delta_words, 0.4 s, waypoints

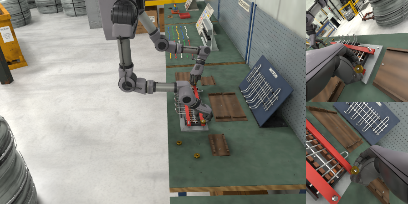R 222 893 1217, 0 100 0, 97 0 22, 26, tips 16 26 124, 22 69 125, 5 66 125, -12 43 55, -28 40 51. L 235 893 1681, 0 100 -1, 59 0 81, 26, tips 14 -25 124, 22 -66 126, 5 -66 125, -12 -43 56, -28 -41 51. Base. Camera 955, -4 52 85, 100 7 0

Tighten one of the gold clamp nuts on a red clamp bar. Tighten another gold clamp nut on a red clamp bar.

R up 4 away 2 ccw 39 open 16t500493500i501506500m500510501r500499506l500499505 L right 1 up 4 tipaway 1 ccw 39 open 18t501507500i501490500m500492500r500502507l500501504 B500500500
